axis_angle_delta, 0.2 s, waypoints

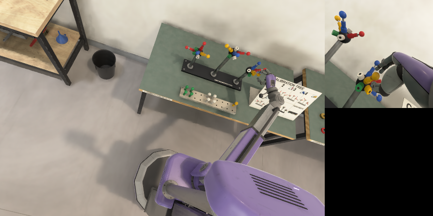R 859 -226 1002, 66 32 -68, 64 22 73, 34, tips 15 23 122, 24 71 123, 6 72 123, -9 31 77, -18 32 66. Base. Camera -45 424 1960, 38 -7 -92, 31 -93 20

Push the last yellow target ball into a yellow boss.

position: -1.1 -0.5 1.1; gripper: 3.3; thumb: 0.0 0.0 0.0; index: 0.0 0.1 0.0; middle: 0.0 0.1 0.0; ring: 0.0 0.0 0.1; little: 0.0 0.0 0.4
base: 0.0 0.1 0.0
